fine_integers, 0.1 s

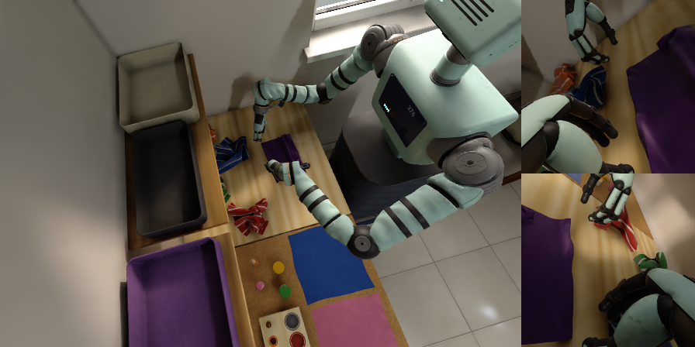R 478 -232 72, -1 0 -100, 58 81 -1, 30, tips 12 18 104, 18 61 105, 3 61 105. L 469 -38 74, 0 0 -100, -46 89 0, 30, tips 12 -18 104, 18 -60 105, 4 -61 105. Base. Camera 568 332 955, -4 -40 -92, -96 25 -7
47816,-23230,7205,-9593,-29860,86,3004,1248,1799,10425,1792,6055,10489,335,6072,10533,46942,-3787,7387,7436,-30518,1,3019,1250,-1779,10440,1774,-6025,10508,368,-6090,10481,0,0,0

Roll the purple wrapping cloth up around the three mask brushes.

47806,-23182,7222,-9613,-29917,29,2994,1242,1749,10429,1788,6083,10492,324,6112,10541,46986,-3718,7369,7429,-30538,8,3013,1276,-1741,10434,1768,-6094,10469,402,-6175,10515,4,-10,-1
